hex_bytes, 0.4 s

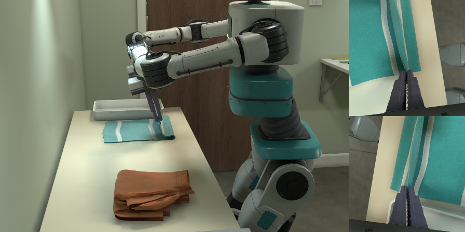R -86 496 1748, 27 96 -10, -95 25 -16, 4. L -59 496 1540, 24 96 16, 96 -26 9, 4. Base. Camera 1344, 0 30 95, 100 0 0

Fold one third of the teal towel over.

7CD9A79189A580A7EFFAF7D3650915662813802FA0800800800
